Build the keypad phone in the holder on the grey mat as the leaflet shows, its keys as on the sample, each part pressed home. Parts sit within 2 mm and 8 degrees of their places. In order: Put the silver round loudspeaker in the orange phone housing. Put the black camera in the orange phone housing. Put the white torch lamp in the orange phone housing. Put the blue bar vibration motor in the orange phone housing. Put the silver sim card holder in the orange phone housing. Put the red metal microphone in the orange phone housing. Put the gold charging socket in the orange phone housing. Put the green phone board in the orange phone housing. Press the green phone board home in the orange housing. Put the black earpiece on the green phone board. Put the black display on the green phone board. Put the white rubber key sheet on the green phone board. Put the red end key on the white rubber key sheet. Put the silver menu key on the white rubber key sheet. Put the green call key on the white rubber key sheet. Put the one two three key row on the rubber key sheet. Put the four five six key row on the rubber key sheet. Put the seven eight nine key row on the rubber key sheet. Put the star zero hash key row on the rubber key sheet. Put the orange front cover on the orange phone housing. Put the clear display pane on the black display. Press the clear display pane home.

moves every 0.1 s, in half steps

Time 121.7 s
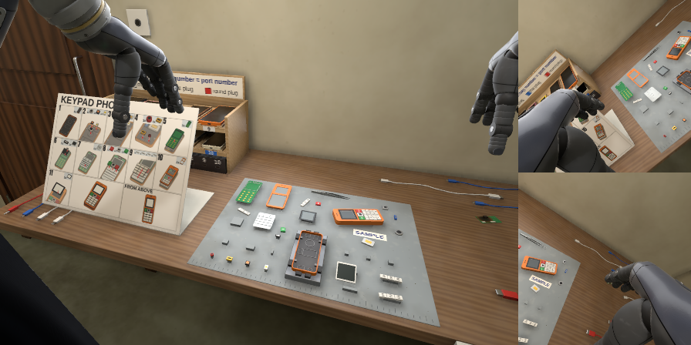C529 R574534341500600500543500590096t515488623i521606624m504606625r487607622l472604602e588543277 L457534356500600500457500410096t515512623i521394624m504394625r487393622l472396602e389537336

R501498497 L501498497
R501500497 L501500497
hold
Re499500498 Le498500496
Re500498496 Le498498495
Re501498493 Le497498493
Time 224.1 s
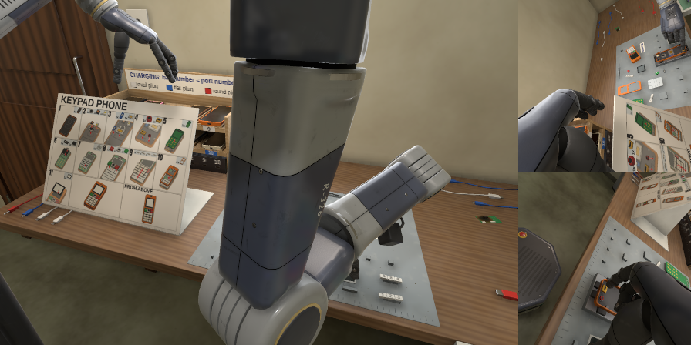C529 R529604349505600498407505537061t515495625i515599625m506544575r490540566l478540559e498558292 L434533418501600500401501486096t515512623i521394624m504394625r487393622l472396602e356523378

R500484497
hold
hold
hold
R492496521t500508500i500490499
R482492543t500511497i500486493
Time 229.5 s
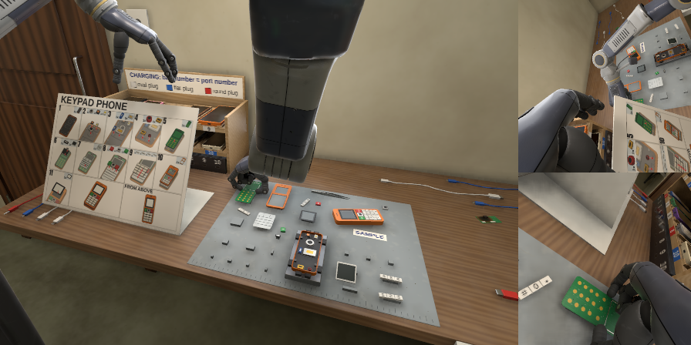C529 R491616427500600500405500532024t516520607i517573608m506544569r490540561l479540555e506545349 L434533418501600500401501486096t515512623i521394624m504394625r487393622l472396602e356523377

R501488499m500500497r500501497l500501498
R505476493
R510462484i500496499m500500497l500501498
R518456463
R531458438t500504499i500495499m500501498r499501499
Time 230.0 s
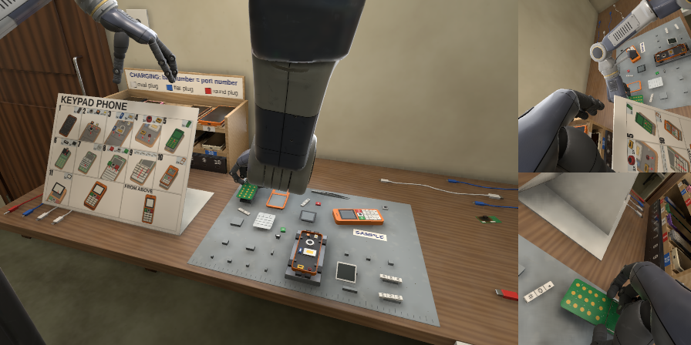C529 R493608423500600500405500532021t516521606i517571607m506544565r490541558l478541553e506548343 L434533418501600499401501486096t515512623i521394624m504394625r487393622l472396602e356523377

R542466420499498501500t501504499
R546476414i500497500r500501499
R548484412t500501501i500498501m500499510r500499508l500498507
R546488414t500502501i500496501
R546490414500498500500t500503501i500496501
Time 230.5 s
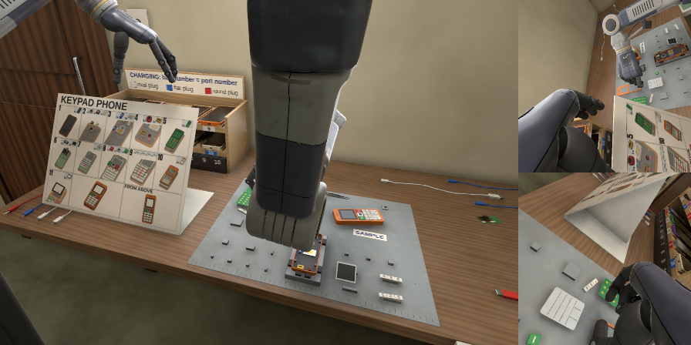C529 R504602401500600500405500531014t517525606i517566608m506543572r490540564l478539557e507556324 L434533418501600499401501486096t515512623i521394624m504394625r487393622l472396602e356523377

R548496412t501504500i501495500
R547500411t501504500i501495500l501500501
R547504411497498500500t501504500i501495500
R547508411t500503500i500495500
R545512412t500503500i500495500
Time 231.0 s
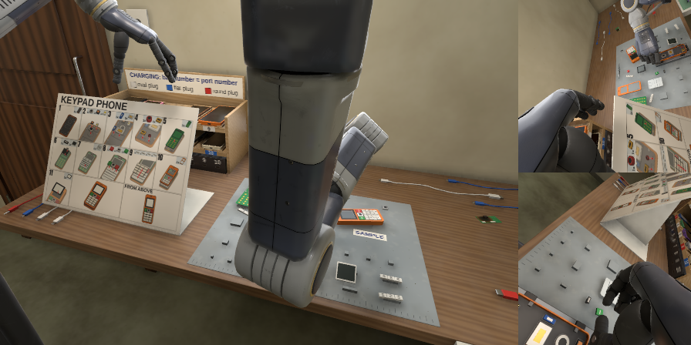C529 R517602377500600500405500530005t518531607i519559608m506544574r490540566l479539560e505559308 L434533418501600500401501486096t515512623i521394624m504394625r487393622l472396602e356523378

R537520424t500503500i501495500
R526528448500498500500t500504500i501495500
R516528470t500504500i501495500
R507522486t500504500
R502512496t500504500
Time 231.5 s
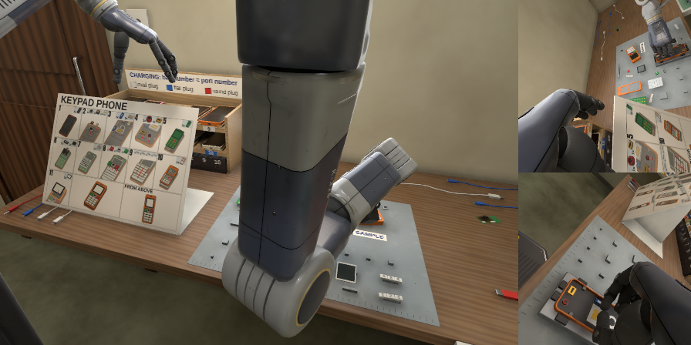C529 R524608364500600500404500529000t518536607i520551608m506544574r490540566l479539560e502559302 L434533418501600500401501486096t515512623i521394624m504394625r487393622l472396602e356523378

R500504500
Rt500504500
Rt500505499
Rt500501499i500499499
R500496497t501505496i501494496m500500499r500500499l500500499
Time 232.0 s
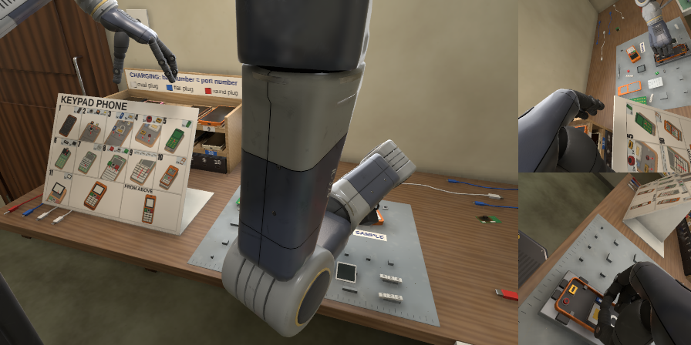C529 R524609364500600500404500529000t517540607i519552609m506544574r490540566l479539560e502559303 L434533418501600500401501486096t515512623i521394624m504394625r487393622l472396602e356523378

R501488499t502510493i502489492m500500497r500500497l500500497
R497480508t501508495i501493494m500500498r500500498l500500498
R487474525500502500500t500496500i499507499
R472476546t497482502i497522501m500500502r500500502l500500502
R456480571500504500500t497476502i496525501
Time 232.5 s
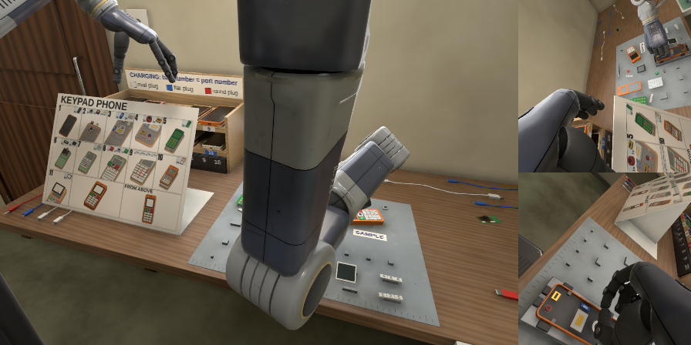C529 R521604370500600500405500530000t517536606i520557607m506544572r490540564l479539558e504559305 L434533417501600500401501486096t515512623i521394624m504394625r487393622l472396602e356523378

R448486586500504500500t498482502i496521501r500500502
R445492589500504500500t500490501m500500501
R448496589t500496499
R451498586501504501500e499490562
R452502588t501499499
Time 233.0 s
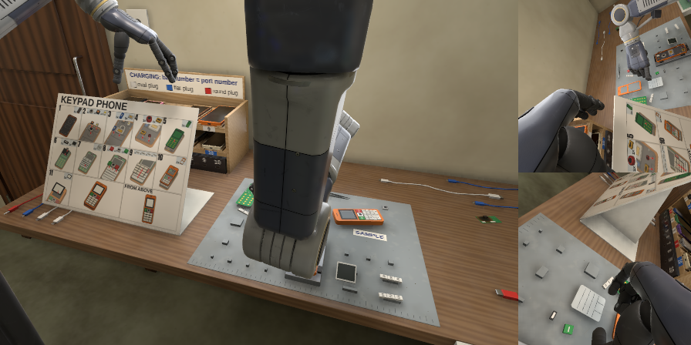C529 R506602395500600499406500533030t515516607i516578608m506544574r490540566l478539560e506558320 L434533418501600500401501486096t515512623i521394624m504394625r487393622l472396602e356523378

R451510589503504500500
R453518589503504500500
R455522588503504500500
R463526576501504499500
R473532551
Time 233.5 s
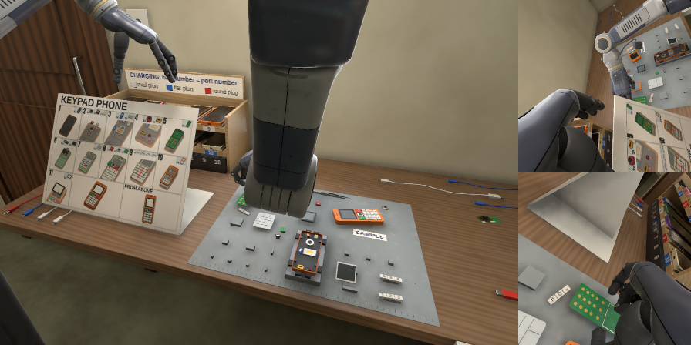C529 R493607419500600499407501536030t516516607i516578608m506544574r490540566l478539560e505551339 L434533418501600500401501486096t515512623i521394624m504394625r487393622l472396602e356523378

R484530527503502500500
R495522510
R500512500
hold
hold
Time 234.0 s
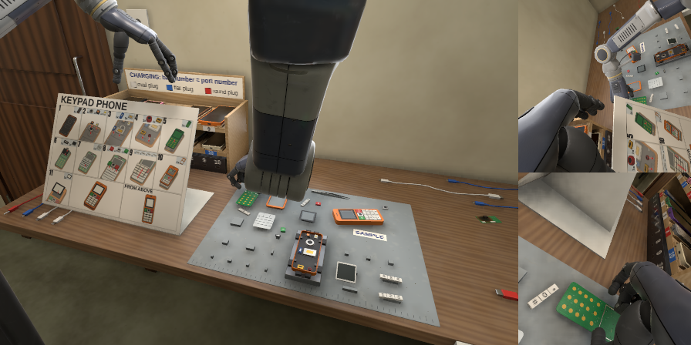C529 R491613423500600500407500537030t516516607i516578608m506544574r490540566l478539560e505549342 L434533418501600500401501486096t515512623i521394624m504394625r487393622l472396602e356523377

R503498497
hold
hold
R504508496
R507516493500502500500
R506514495
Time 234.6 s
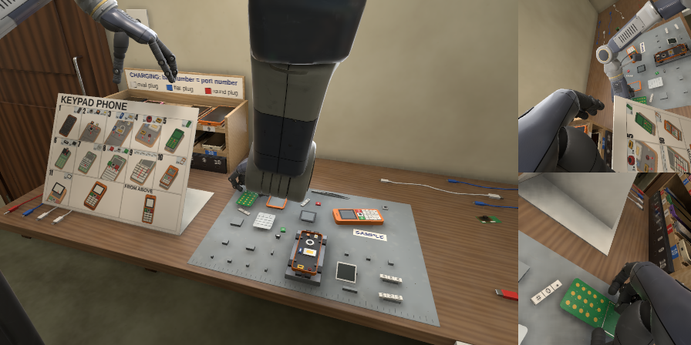C529 R492615423500600500407500538030t516516607i516578608m506544574r490540566l478539560e505549342 L434533418501600500401501486096t515512623i521394624m504394625r487393622l472396602e356523377

R502508496
R501502499
hold
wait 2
Rt500504499i501495500
hold
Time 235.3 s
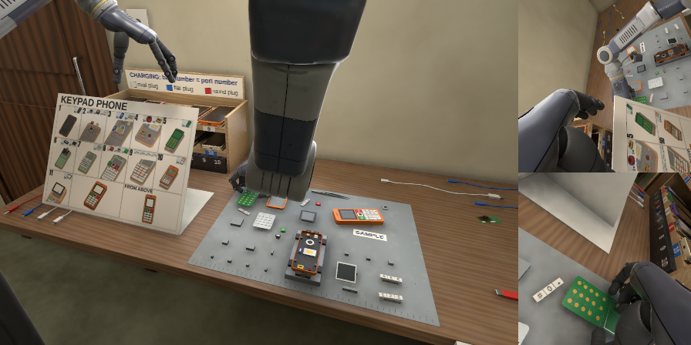C529 R492616423500600500407500538029t516516607i516577608m506544574r490540566l478539560e505549342 L434533418501600500401501486096t515512623i521394624m504394625r487393622l472396602e356523377

Rt500506499i500495500
Ri500495500
Rt500501500i500499500
Rt500503499i501496498m500500498r500500498l501501498
Ri501496498m500500497r500500497
Rt500504499i501495499m500500497l501500497
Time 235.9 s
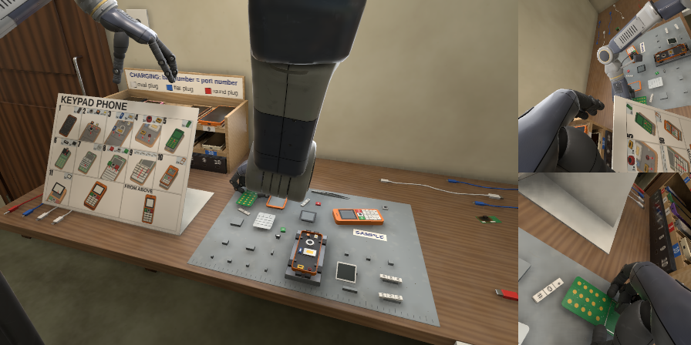C529 R492616423500600500407500538024t516519606i517574607m506544573r490540564l479540558e505549342 L434533418501600500401501486096t515512623i521394624m504394625r487393622l472396602e356523377

Rm500500497r500500497l500500498
Rm500500497r500500497l500500498
Rm500500497l500500498
R500494497m500500497r500500497l501501498
R500486497
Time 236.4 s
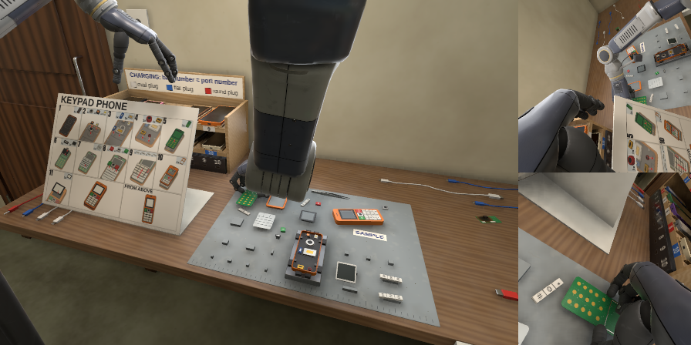C529 R492615423500600500407500538024t516519607i517573608m506544568r490540561l479540555e505549342 L434533418501600500401501486096t515512623i521394624m504394625r487393622l472396602e356523377

R503474492m500500497r500501498l500501498
R510458481500498500500
R521452460
R537456436500496500500t500505499i500495498m500501499r500501499l500501499
R548464415
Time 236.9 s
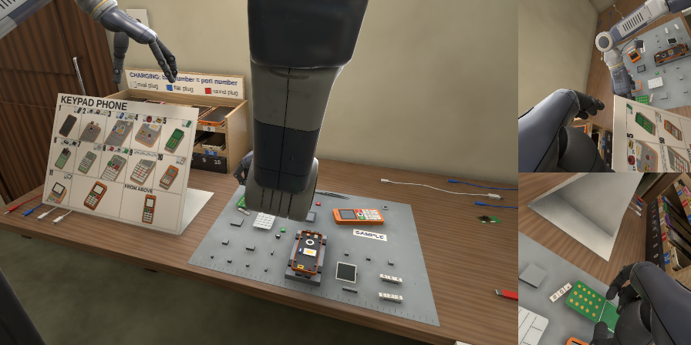C529 R496605415500600500407500536018t516523606i517569607m506544565r490541558l478541553e506553334 L434533418501600499401501486096t515512623i521394624m504394625r487393622l472396602e356523377

R553474405499498501500t501501501i500498501m500500509r500499508l500498507
R553484403499496501500t501502501i500497502r500499508
R553492403t501502501i500497502
R553498403t500504500i500495500
R553502403499496501500t500504500i501495500
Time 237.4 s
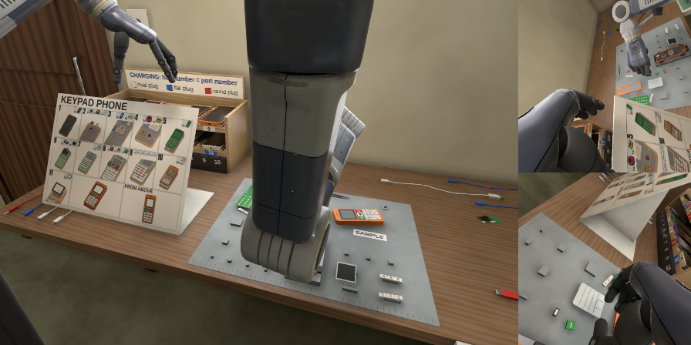C529 R511601389500600500406500534012t517527607i517564608m507544574r490540566l478539560e506558315 L434533418501600499401501486096t515512623i521394624m504394625r487393622l472396602e356523378

R553508403t500504500i501495500
R551514404499496499500t500503500i500495500
R543522419t500503500i500495500
R531530441499498501500t500503500i500495500
R518530466499498501500t500504500i500495500
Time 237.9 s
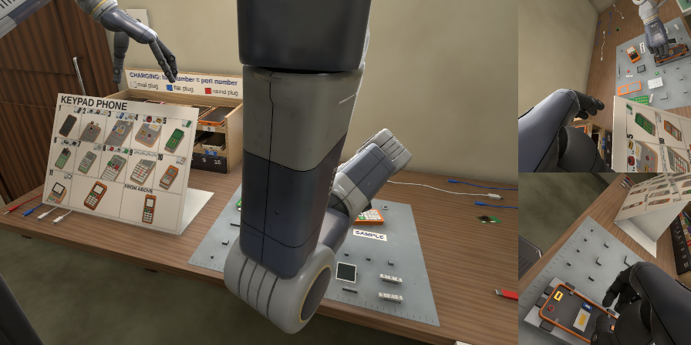C529 R523606366500600500405500531003t517532607i518557608m507544574r490540566l478539560e503559303 L434533417501600500401501486096t515512623i521394624m504394625r487393622l472396602e356523378

R508524485t500504500i501495500
R503514495t500504499i500496499
Ri500497499
Rt500503500
Rt500503500i500499500
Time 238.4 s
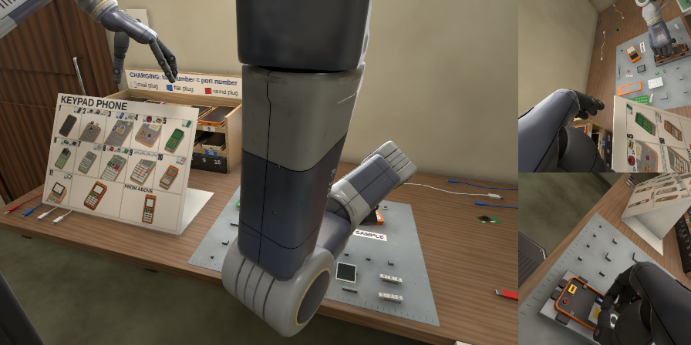C529 R524609365500600500405500531000t517538606i519552608m507544574r490540566l478539560e502559303 L434533418501600500401501486096t515512623i521394624m504394625r487393622l472396602e356523378

Rt500504500
Rt500505500
R499500499t500500499
Rt501502498i501496498m500500499r500500499l501500499
R500500500t501503497i501495497m500500497r500500497l501500497
R500500500t501504498
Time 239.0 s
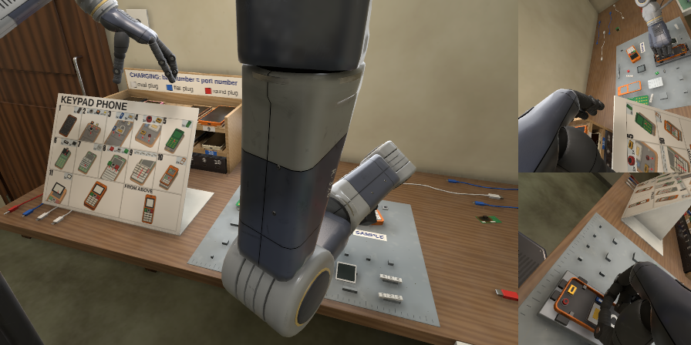C529 R524609365500600500405500531000t518540606i519551608m507544573r490540565l479539559e502559303 L434533418501600500401501486096t515512623i521394624m504394625r487393622l472396602e356523378

Rm500500497r500500497l501500497
Rm500500497r500500497l501500497
R500498497t501505498i501495497m500500497r500500497
R500492497t501511494i502490493m500500497r500500497l500501498
R499484499t502513493i503488492
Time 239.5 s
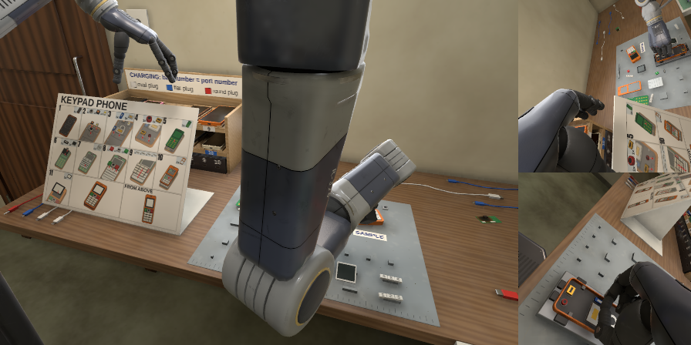C529 R524608365500600500405500531000t517540606i519551608m507544568r490540560l479540554e502559303 L434533418501600500401501486096t515512623i521394624m504394625r487393622l472396602e356523378

R491474514t501505497i501497496m499500500r500501500l500500501
R482470534t498490501i498514500m500499503r500501503l501499502
R468476558500502500500t498478502i497523501m500500505r500500504l500499505
R457484578500504500500t498477502i497525501m500500505r500500502
R449492588i498516500m500500504r499500502
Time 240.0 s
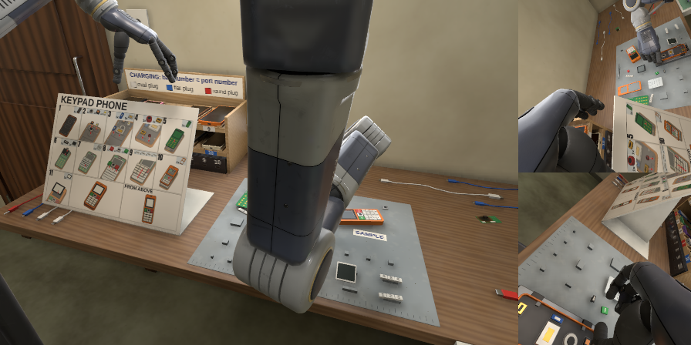C529 R515603380500600499405500533023t515520607i517574608m506544572r491540563l479539559e505559308 L434533418501600500401501486096t515512623i521394624m504394625r487393622l472396602e356523378

R448496586501502499500t499493499r499500502
R447498585503504500500l500500501
R447500585t501498500r500500502
R449504585501504501500
R452508588
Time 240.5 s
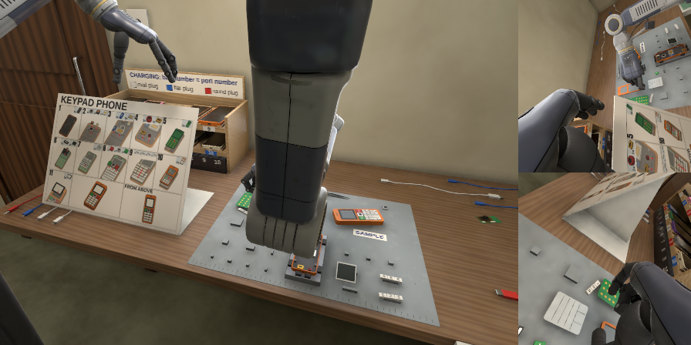C529 R501603404500600499406500535030t516516607i516578608m507543574r490540566l478539560e506557324 L434533418501600500401501486096t515512623i521394624m504394625r487393622l472396602e356523378

R454516586501502499500e491476572
R457522581501502499500
R467530559503504500500
R481534536
R492528515
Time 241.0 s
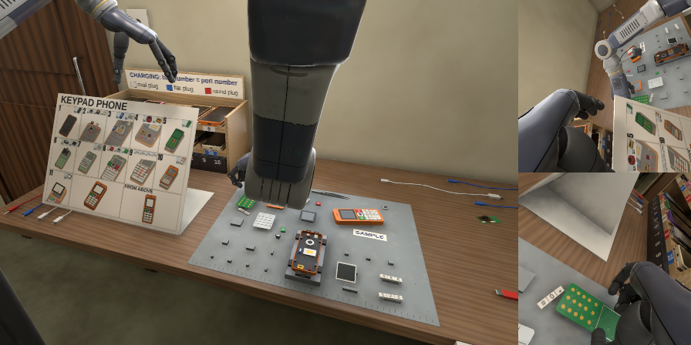C529 R491611421500600499407500537030t516515607i516578608m507543574r490540566l478539560e505550340 L434533418501600500401501486096t515512623i521394624m504394625r487393622l472396602e356523378

R499516501
R503508495
hold
hold
hold
R504506502t500501500i500498500
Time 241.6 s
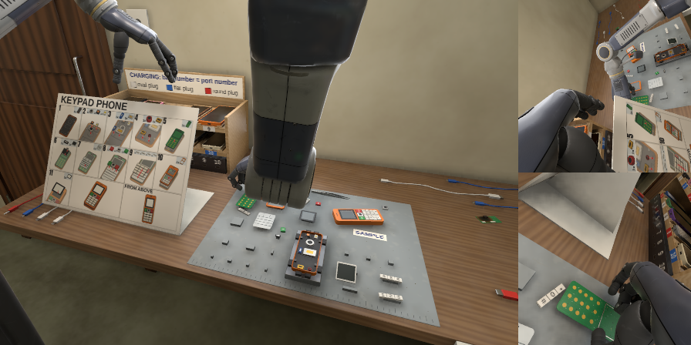C529 R492613421500600500407500537030t516515607i516578608m507543574r490540566l478539560e505550340 L434533418501600500401501486096t515512623i521394624m504394625r487393622l472396602e356523377

R507512502t500506499i501494498m500500499r500500499l500501498
R506510500t500502500i500498500m499500500r500499500l501500500
Rt500507499i501494499m500500498r500500498l501500498
Rt500499500i500502501m500500501r500500501l500500501
hold
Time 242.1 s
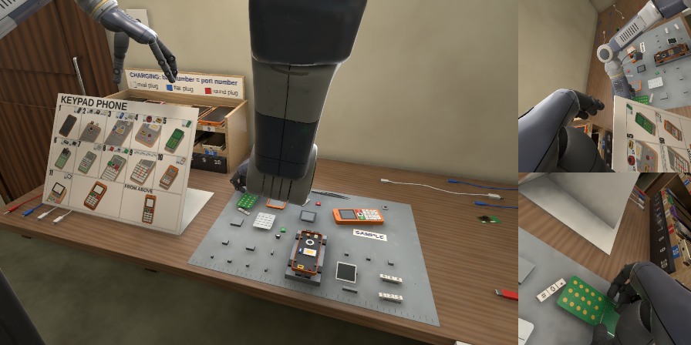C529 R492615422500600500407500537022t516521606i517572607m506543573r490540565l479539558e506550341 L434533418501600500401501486096t515512623i521394624m504394625r487393622l472396602e356523377

Rt500496500i499505501l500500501
hold
R501498499
hold
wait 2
R502498496
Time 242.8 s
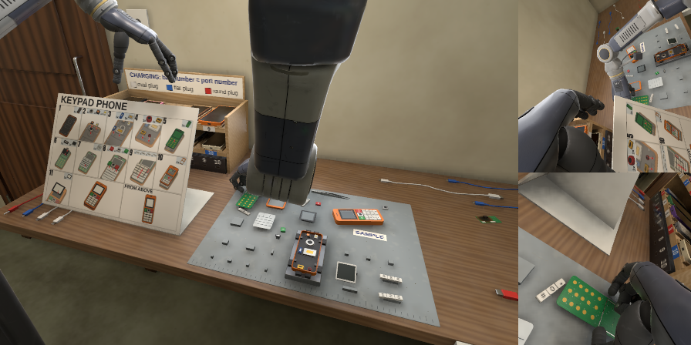C529 R493615422500600500407500537028t516517606i516577608m506543574r490540566l479539559e506549341 L434533418501600500401501486096t515512623i521394624m504394625r487393622l472396602e356523377

R503500495
R503502495
R503504497
hold
R500500497
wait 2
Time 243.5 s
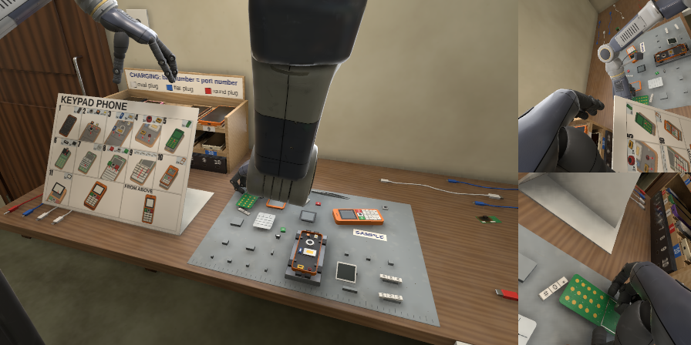C529 R493615421500600500407500537028t516517606i516577608m506543574r490540566l479539559e506550341 L434533418501600500401501486096t515512623i521394624m504394625r487393622l472396602e356523377

hold
hold
R501500499
hold
R501500499
Ri500499500
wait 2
Rt500505500
Ri500500499
Ri500500499
Rt501502500i500500501
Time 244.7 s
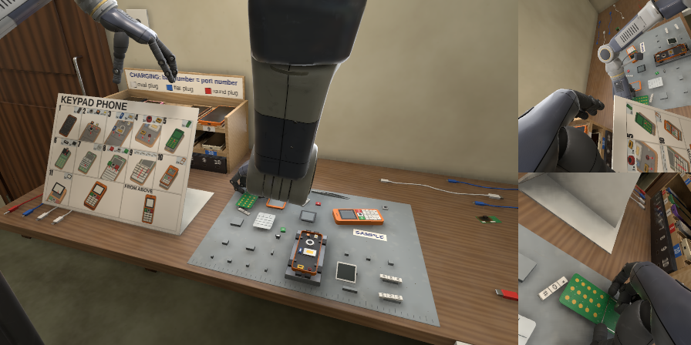C529 R493616422500600500407500537024t516521607i516577607m506543574r490540566l479539559e506549341 L434533418501600500401501486096t515512623i521394624m504394625r487393622l472396602e356523378

Ri500500501
Rt501501500
Rt500501500
hold
Rt499498500i500498500
Rt500500499i501496499m500500498r500500498l500500498
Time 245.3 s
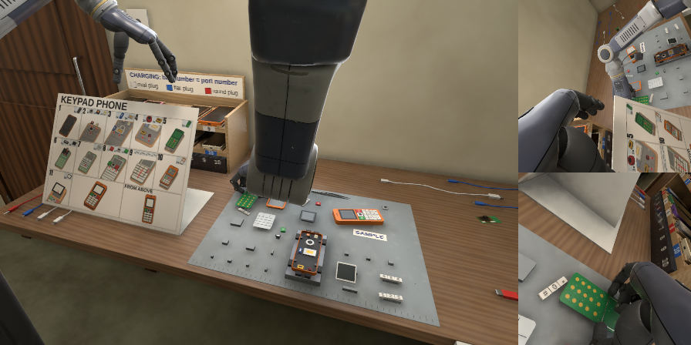C529 R493616422500600500407500537024t517522607i516577608m506543574r490540566l479539559e506549341 L434533418501600500401501486096t515512623i521394624m504394625r487393622l472396602e356523378

Rt500501499i501495499m500500497r500500497l501500497
Rm500500497r500500497
Rm500500497r500500497l501501497
R502498496m500500497r500500497
R502496496m500500497l500500498
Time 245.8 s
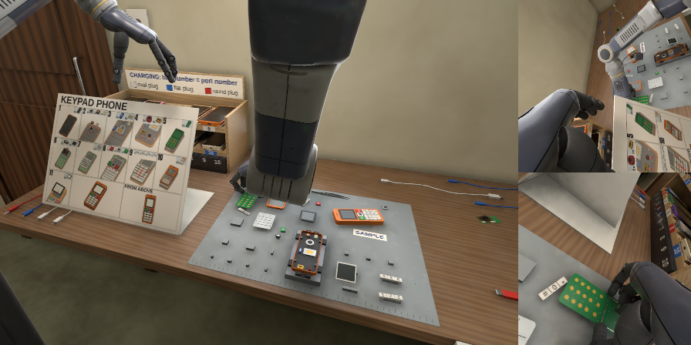C529 R493615421500600500407500537024t517521606i517576607m506543569r490540561l479540555e506550341 L434533418501600500401501486096t515512623i521394624m504394625r487393622l472396602e356523377

R503492497m500500497r500500497l500500498
R501488499t500503499m500500497
R500486500m500500497r500501498l500501498
R499484499m500501498
R500486497
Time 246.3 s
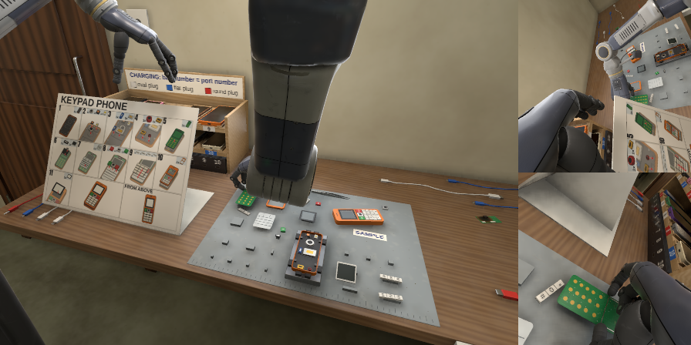C529 R493612422500600500407500537024t517521606i517576607m506544565r490541559l478541553e506550341 L434533418501600500401501486096t515512623i521394624m504394625r487393622l472396602e356523378

Rm500501499r500501499l500501499
hold
hold
R502494496
R503488495
R508482485
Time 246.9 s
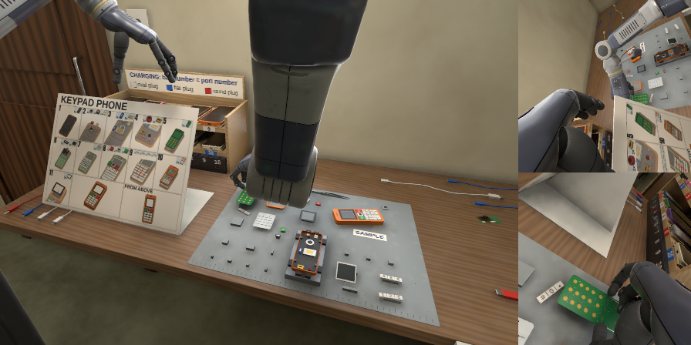C529 R493611421500600500407500537024t517521606i517576607m506545565r490542558l478541552e506550340 L434533418501600500401501486096t515512623i521394624m504394625r487393622l472396602e356523377

R513478475
R519476464
R527478455500498500500
R532482445
R535484437499498501500
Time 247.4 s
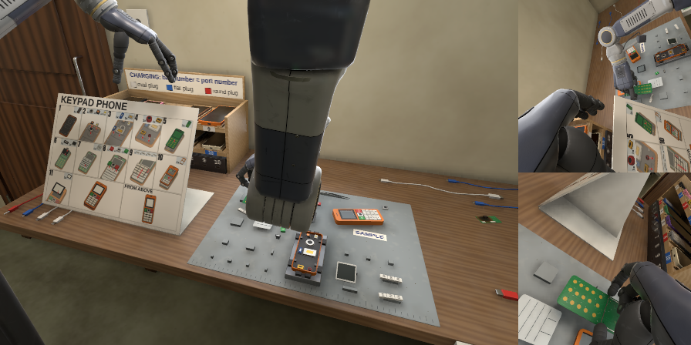C529 R499605411500600500407500536024t517521606i517576608m506545565r490542558l478541552e506554331 L434533418501600499401501486096t515512623i521394624m504394625r487393622l472396602e356523377

R538488429499496501500
R540492425
R540494422500496500500
R542496420
R542498423
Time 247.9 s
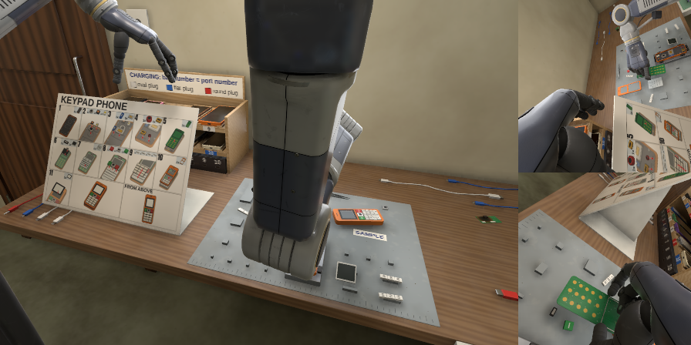C529 R510603391500600501406500534024t517521606i517576608m506545565r490542558l478541552e506558316 L434533418501600500401501486096t515512623i521394624m504394625r487393622l472396602e356523378

R543502428497496500500
R541504432
R538504437500498500500
R533508444500498500500
R527512449
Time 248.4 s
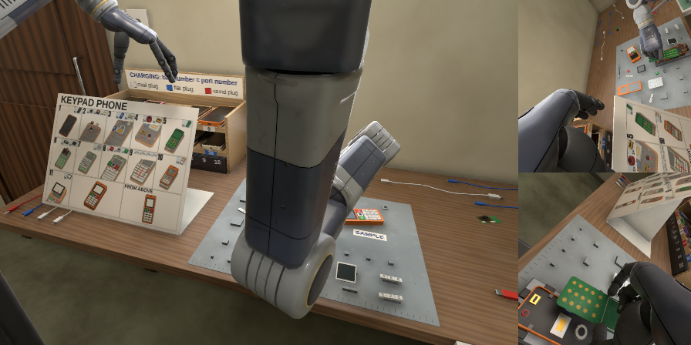C529 R520604373500600500405500531024t517521606i517576608m506545565r490542558l478541552e504559306 L434533418501600500401501486096t515512623i521394624m504394625r487393622l472396602e356523378

R521514457
R518514468500498500500
R510514481
R505512490
hold
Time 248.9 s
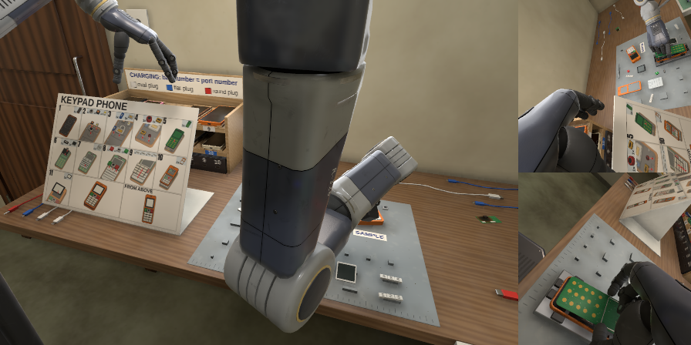C529 R524608366500600500405500530024t517521606i517576608m506545565r490542558l478541552e503559304 L434533418501600500401501486096t515512623i521394624m504394625r487393622l472396602e356523378

hold
hold
R499502499499498499500
R499504499
R501506499
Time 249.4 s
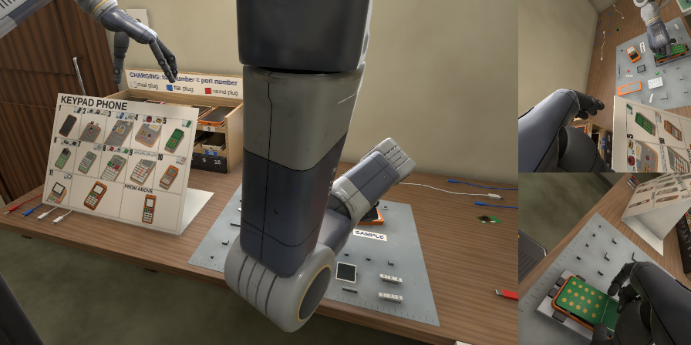C529 R524609366500600499404501530024t517521606i517576608m506545565r490542558l478541552e503559304 L434533418501600500401501486096t515512623i521394624m504394625r487393622l472396602e356523378

R501506499
R500504497501500501500
R500504497
R500506497
hold
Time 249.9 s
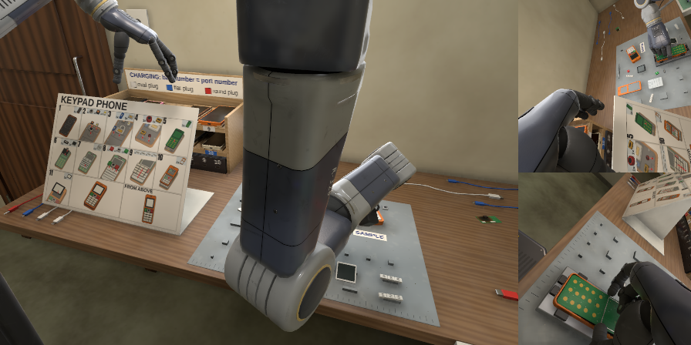C529 R524611366500600500404500530024t517521606i517576608m506545565r490542558l478541552e503559304 L434533418501600500401501486096t515512623i521394624m504394625r487393622l472396602e356523378

R500502497
hold
hold
hold
R501500499
R501502499
